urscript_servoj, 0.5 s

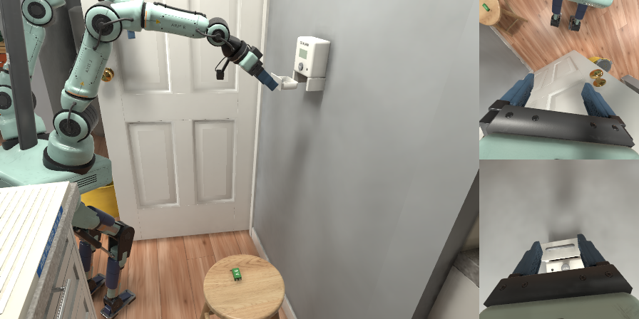R joints 54 -1 4 81 5 32 -14, 303 -657 1119, 53 -52 -67, 70 72 0, 70. L joints -62 28 -23 48 -11 113 36, 297 -21 1210, 0 0 -100, 0 100 0, 94. Torso joints 280. Camera -623 -1067 1368, 78 42 -47, 49 -87 3
servoj([0.9459, -0.0247, 0.0658, 1.4151, 0.0893, 0.5599, -0.2503]) # right
rq_move(66) # right
servoj([-1.0811, 0.4803, -0.3995, 0.8351, -0.1955, 1.9675, 0.6203]) # left
rq_move(0) # left
set_torso([0.280])

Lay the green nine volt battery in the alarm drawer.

servoj([0.8750, -0.1394, -0.1051, 1.7721, 0.3790, 0.3489, -0.5900]) # right
rq_move(70) # right
servoj([-1.0806, 0.4826, -0.3993, 0.8321, -0.1951, 1.9687, 0.6203]) # left
